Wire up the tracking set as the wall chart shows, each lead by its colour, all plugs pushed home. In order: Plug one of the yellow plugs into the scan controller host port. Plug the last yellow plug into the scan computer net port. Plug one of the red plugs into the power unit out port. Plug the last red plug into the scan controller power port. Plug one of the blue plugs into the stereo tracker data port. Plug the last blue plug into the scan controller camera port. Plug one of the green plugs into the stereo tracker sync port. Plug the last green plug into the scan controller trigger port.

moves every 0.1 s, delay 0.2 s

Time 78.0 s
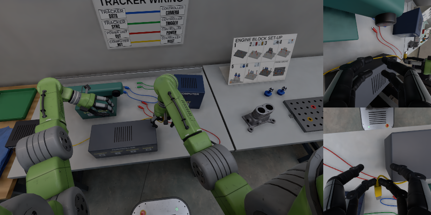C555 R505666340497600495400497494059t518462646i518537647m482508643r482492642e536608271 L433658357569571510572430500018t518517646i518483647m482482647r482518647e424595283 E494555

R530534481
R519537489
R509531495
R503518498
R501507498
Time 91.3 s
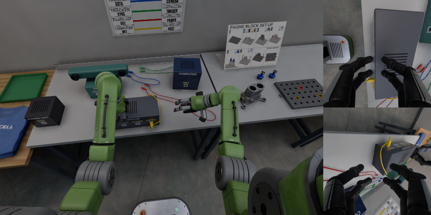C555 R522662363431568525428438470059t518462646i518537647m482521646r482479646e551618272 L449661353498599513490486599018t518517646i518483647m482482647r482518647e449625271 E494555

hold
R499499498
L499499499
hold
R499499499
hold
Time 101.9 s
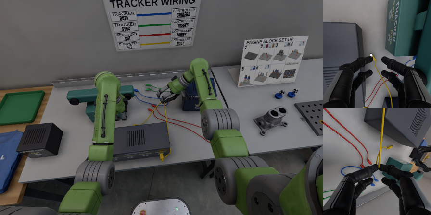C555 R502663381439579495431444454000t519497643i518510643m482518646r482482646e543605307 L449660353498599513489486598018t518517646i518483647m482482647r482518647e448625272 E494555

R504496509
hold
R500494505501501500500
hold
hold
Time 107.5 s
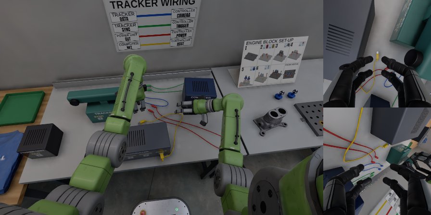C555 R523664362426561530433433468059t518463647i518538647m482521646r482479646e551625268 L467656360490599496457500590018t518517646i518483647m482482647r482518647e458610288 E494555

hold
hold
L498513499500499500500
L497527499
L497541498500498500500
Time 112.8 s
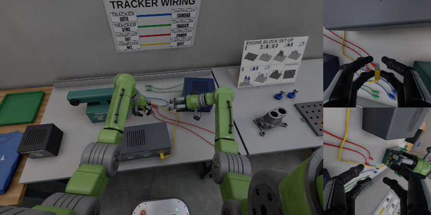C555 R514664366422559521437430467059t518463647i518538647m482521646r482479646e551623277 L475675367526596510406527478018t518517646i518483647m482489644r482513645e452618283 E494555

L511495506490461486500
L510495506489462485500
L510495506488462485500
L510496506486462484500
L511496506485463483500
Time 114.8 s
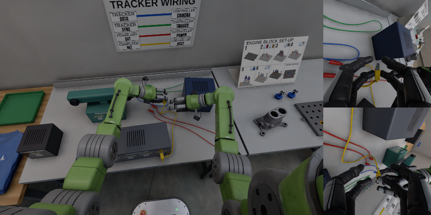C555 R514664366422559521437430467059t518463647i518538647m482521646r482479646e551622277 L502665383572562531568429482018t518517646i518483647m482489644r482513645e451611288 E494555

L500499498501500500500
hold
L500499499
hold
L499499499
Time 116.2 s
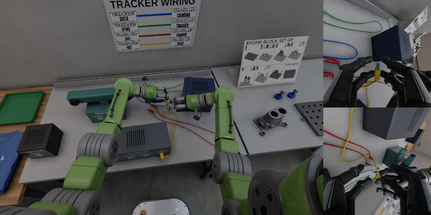C555 R512665367424562522435431469059t518463647i518538647m482521646r482479646e549623277 L502665383572562531568429484018t518517646i518483647m482489644r482513645e451611288 E494555

R486509503
R490508502500501499500
hold
R498501499
hold
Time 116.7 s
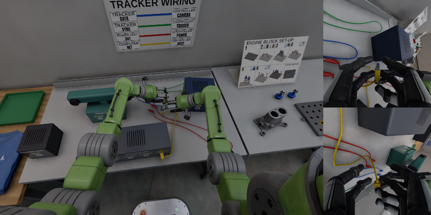C555 R505670369429567523430435472059t518463647i518538647m482521646r482479646e547623277 L502665383572562531568429484018t518517646i518483647m482489644r482513645e451611288 E494555

hold
R499499499
R499500500
R499500500
hold
hold
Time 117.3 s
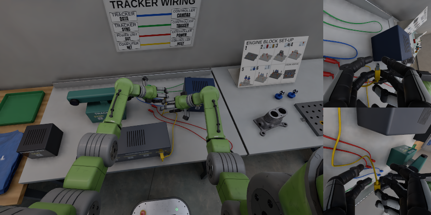C555 R505670370429567523430435472059t518463647i518538647m482521646r482479646e547623278 L502665384572562531568429484018t518517646i518483647m482489644r482513645e451611288 E494555

Rm500490500r500509500
Rm500484495r500516495
Rm500483495r500517495
Rm500484494r500516494
Rm500485493r500515493
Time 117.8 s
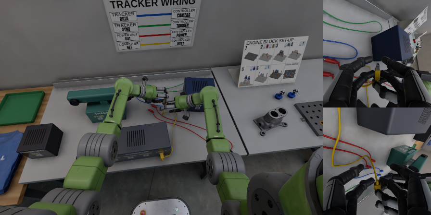C555 R505670370429567523430435472059t518463647i518538647m482509644r482490644e547623278 L502665383572562531568429484018t518517646i518483647m482489644r482513645e451611288 E494555

Rm500484492r500516492
Rm500484491r500516491
hold
hold
Lm500491499r500508500
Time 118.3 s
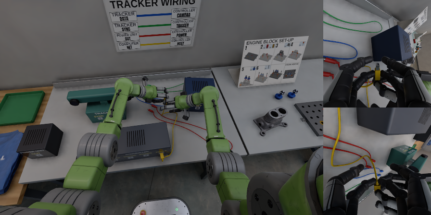C555 R505670370429567523430435472059t518463647i518538647m482508643r482490644e547623278 L502665383572562531568429484018t518517646i518483647m482489644r482513645e451611288 E494555

Lm500492498r500509499
Lm500492498r500509498
Lm500493501r500505500
Lm500498503r500499502
Lm500501503r500496503
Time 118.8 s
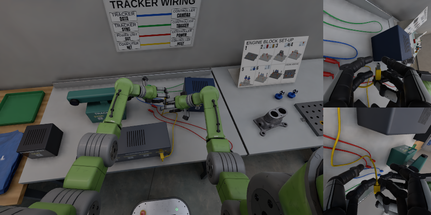C555 R505670370429567523430435472059t518463647i518538647m482508643r482490644e547623278 L502665383572562531568429484018t518517646i518483647m482481642r482522644e451611288 E494555

Lm500502503
hold
Lm500501501
hold
hold
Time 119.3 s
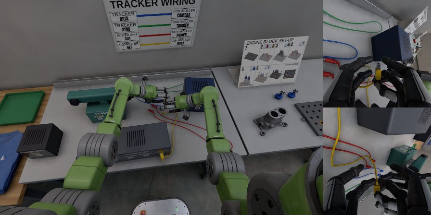C555 R505670370429567523430435472059t518463647i518538647m482508643r482490644e547623278 L502665383572562531568429484018t518517646i518483647m482481646r482518647e451611288 E494555

hold
hold
hold
hold
hold
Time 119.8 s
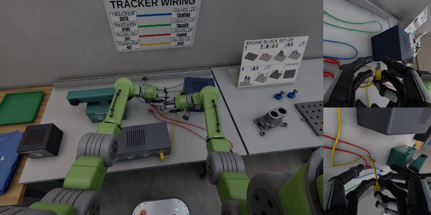C555 R505670370429567523430435472059t518463647i518538647m482508643r482490644e547623278 L502665383572562531568429484018t518517646i518483647m482482646r482518646e451611288 E494555

hold
hold
L491491495
L481481490
L473471487
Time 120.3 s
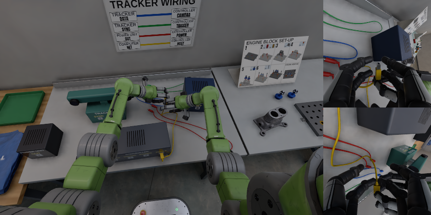C555 R505670370429567523430435472059t518463647i518538647m482508643r482490644e547623277 L501664383572562531568429484018t518517646i518483647m482482646r482518646e451611287 E494555

R501499498500500499500 L472467486
R511502494498501495500 L476468489
R523506491496502490500 L483474492
R532508489494503486500 L490484495
R535509488493503483500
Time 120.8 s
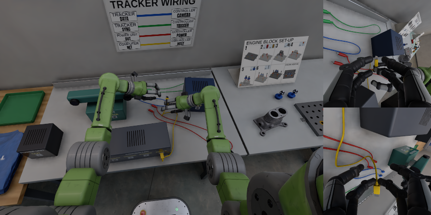C555 R509672368434572522425439475059t518463647i518538647m482508643r482490644e548623277 L489650378572562532568429484018t518517646i518483647m482482646r482518646e447609281 E494555

R533509488493504481500
R531508489494504480500
R529507489494504480500
R529507489494505480500
R529508488494505480500
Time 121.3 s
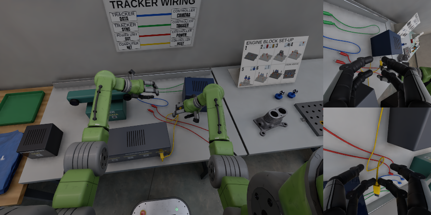C555 R527677362461591517408463487059t518463647i518538647m482508643r482490644e547621274 L488648377572562531568429484018t518517646i518483647m482482646r482518646e446608280 E494555

R530508488494505480500 L500499499
R531509489494505480500
R532510488495505481500
R531509488496504484500
R527507489497503487500
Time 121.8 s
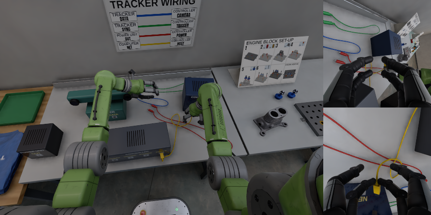C555 R543682357495599509400495498059t518463647i518538647m482508643r482490644e546621274 L488648378572562531568429484018t518517646i518483647m482482646r482518646e446608281 E494555

R517504493
hold
R501500499500500499500
hold
hold
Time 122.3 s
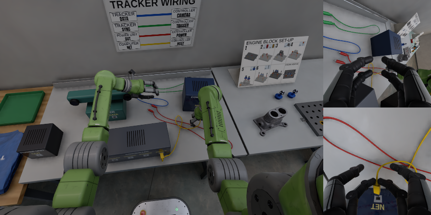C555 R551684354506600506400506500059t518463647i518538647m482508643r482490644e546622273 L488648378572562531568429484018t518517646i518483647m482482646r482518646e446608281 E494555

R498504505500501495500
R497507511500501490500
R497508513501501488500
R498506510501501489500
R498504507501501492500
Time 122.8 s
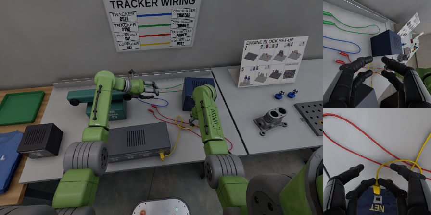C555 R551686358517598506402517501059t518463647i518538647m482508643r482490644e544622277 L488648378572562531568429484018t518517646i518483647m482482646r482518646e446608281 E494555

R499502505501500494500
R499503505501500495500
R499503506501500495500
R499502504
hold
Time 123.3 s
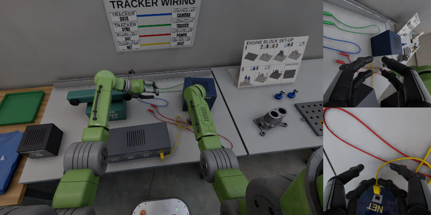C555 R551689362529596507404529502059t518463647i518538647m482508643r482490644e542622281 L488648378572562531568429484018t518517646i518483647m482482646r482518646e446608281 E494555

hold
hold
hold
hold
R500500501501501497500
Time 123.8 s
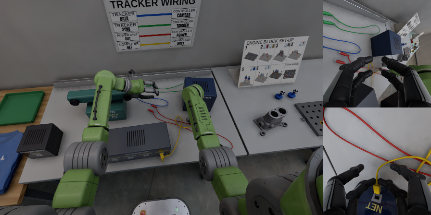C555 R551689362529595507404529502059t518463647i518538647m482508643r482490644e542622281 L488648377572562531568429484018t518517646i518483647m482482646r482518646e446608280 E494555

R500500503501501494500
R499500505501501495500
R499499505501500497500
R500499503
R501498503
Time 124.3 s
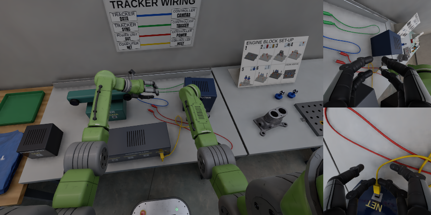C555 R551689364535593508406535504059t518463647i518538647m482508643r482490644e540622283 L488648378572562531568429484018t518517646i518483647m482482646r482518646e446608280 E494555

R501499503
R500499504
hold
hold
hold
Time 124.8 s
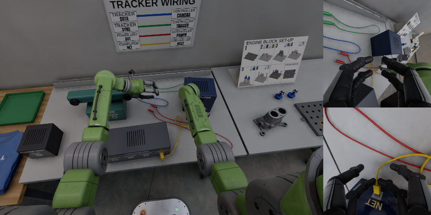C555 R551689366536593508407536504059t518463647i518538647m482508643r482490644e540621285 L488648378572562531568429484018t518517646i518483647m482482646r482518646e446608281 E494555

R500499503
R500499505
R500498506
R500497506
R500497507
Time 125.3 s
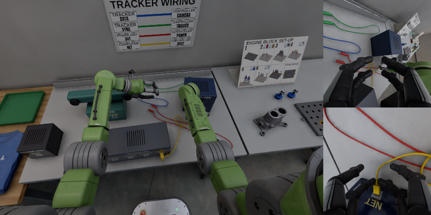C555 R551690367536593507407536504059t518463647i518538647m482508643r482490644e540621286 L488648378572562531568429484018t518517646i518483647m482482646r482518646e446608281 E494555

R499497508
R499496509
R500496510
R500496509
hold
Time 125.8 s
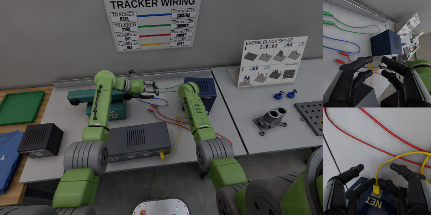C555 R551689369536593507407536503059t518463647i518538647m482508642r482490644e540620289 L488648378572562531568429484018t518517646i518483647m482482646r482518646e446608282 E494555

hold
hold
R500497504
R500498501
R500498499
R500499497
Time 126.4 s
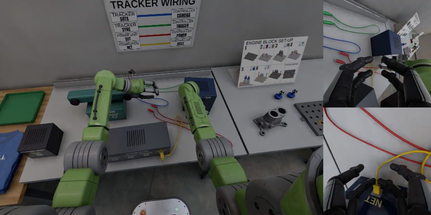C555 R551689369536593508407536504059t518463647i518538647m482508642r482490644e540620288 L488648378572562531568429484018t518517646i518483647m482482646r482518646e446608282 E494555

R500499497
hold
hold
hold
hold
R500499497
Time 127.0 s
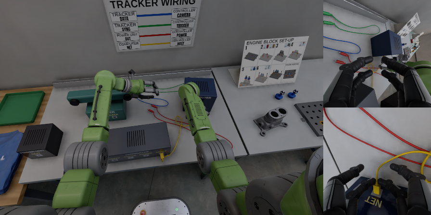C555 R551689367536593508407535504059t518463647i518538647m482508642r482490644e540621286 L488648377572562531568429484018t518517646i518483647m482482646r482518646e446608280 E494555

hold
hold
Rm500505501r500497499
Rm500509499r500492498
Rr500492498
Rm500510499r500491499
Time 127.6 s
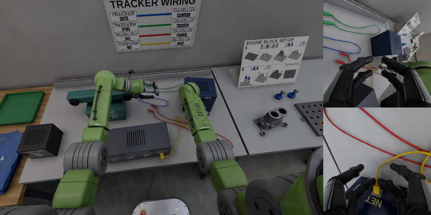C555 R551689367536593508407536504059t518463647i518538647m482511642r482488643e540621285 L488648377572562531568429484018t518517646i518483647m482482646r482518646e446608280 E494555

R500499499m500509503r500492503
Rm500505504r500496504
Rr500499504
Rm500500502
hold
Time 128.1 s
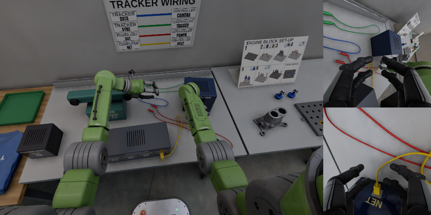C555 R551689367536593508407536504059t518463647i518538647m482522645r482478645e540621286 L488648377572562531568429484018t518517646i518483647m482482646r482518646e446608280 E494555

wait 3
R500499500
hold
R500499500
hold
hold
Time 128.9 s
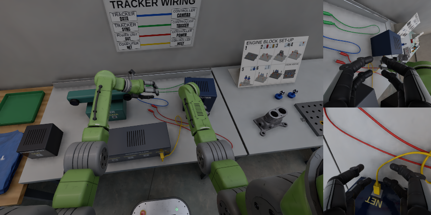C555 R551689367536593508407536504059t518463647i518538647m482522646r482479646e540621286 L488648377572562531568429484018t518517646i518483647m482482646r482518646e446608280 E494555

hold
R496489491501500502500 L499500497507506505500
R493480484501499504500 L498500495515514511500
R490478484503497510500 L498500493521520517500
R488481489505494515500 L498500492524524519500
R487485494506493518500 L498501493524527520500
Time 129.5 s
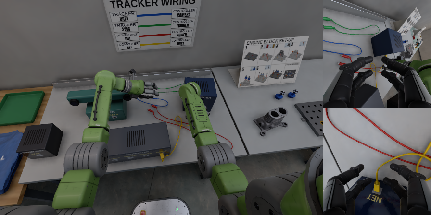C555 R549684363532594510405532503059t518463647i518538647m482522646r482479646e541621279 L488649376570565531572439466018t518517646i518483647m482482646r482518646e447609279 E494555

R487488497506493519500 L499501494524528520500
R487490499506493520500 L498501495523528521500
R487491498507493519500 L498502495522528521500
R488492495507493519500 L498500495521529520500
R489492493508494519500 L498500494519531520500
